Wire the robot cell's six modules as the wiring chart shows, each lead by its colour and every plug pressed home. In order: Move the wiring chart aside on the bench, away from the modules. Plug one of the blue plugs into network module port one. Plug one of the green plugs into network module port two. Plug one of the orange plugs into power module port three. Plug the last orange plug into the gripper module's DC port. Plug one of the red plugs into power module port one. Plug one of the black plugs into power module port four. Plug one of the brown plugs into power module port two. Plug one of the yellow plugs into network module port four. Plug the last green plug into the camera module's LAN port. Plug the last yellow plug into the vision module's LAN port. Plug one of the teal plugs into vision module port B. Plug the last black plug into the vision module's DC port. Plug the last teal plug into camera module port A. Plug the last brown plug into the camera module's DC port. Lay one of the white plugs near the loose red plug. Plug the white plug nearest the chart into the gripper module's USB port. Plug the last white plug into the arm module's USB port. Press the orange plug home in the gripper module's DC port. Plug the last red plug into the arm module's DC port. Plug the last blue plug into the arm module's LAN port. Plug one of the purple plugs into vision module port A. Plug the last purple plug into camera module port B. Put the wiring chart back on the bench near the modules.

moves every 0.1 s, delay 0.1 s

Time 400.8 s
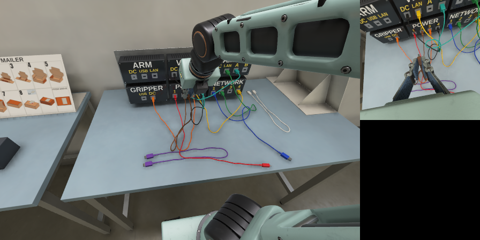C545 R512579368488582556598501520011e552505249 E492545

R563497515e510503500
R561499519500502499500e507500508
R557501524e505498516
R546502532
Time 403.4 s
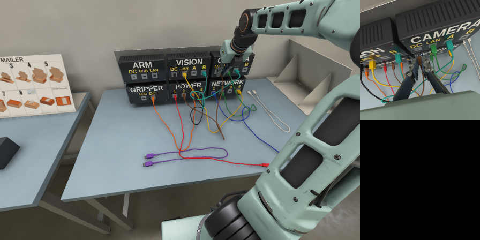C545 R549586420491584554599500515011e567515296 E492545

R499501510
R499500508
R499500508
R499500507
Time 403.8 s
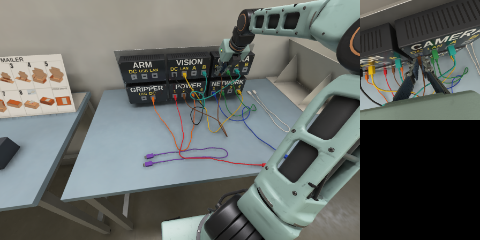C545 R549587425491584553599501516011e568517301 E492545

hold
hold
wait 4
R499500510
R498500515
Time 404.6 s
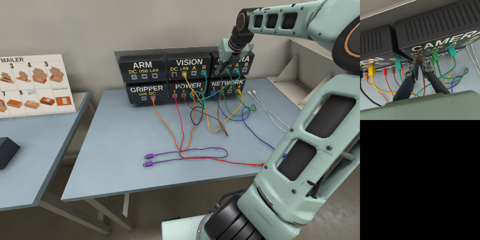C545 R549587425491584553599501516011e568518302 E492545

R498500515
hold
R499500507
R500500504
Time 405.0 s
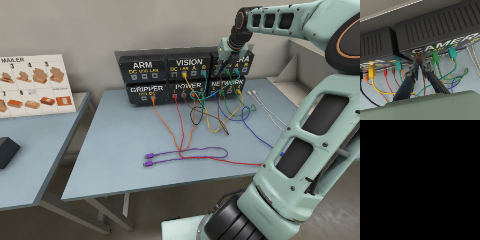C545 R548587427491585552599501515011e568519305 E492545

R500500503
hold
hold
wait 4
R500500502501500500510
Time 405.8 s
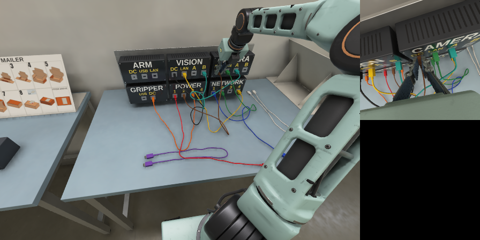C545 R549587427491584553599501516011e568518303 E492545

R500498501501500500512
R501491494
R504482488
R518475485501499500500
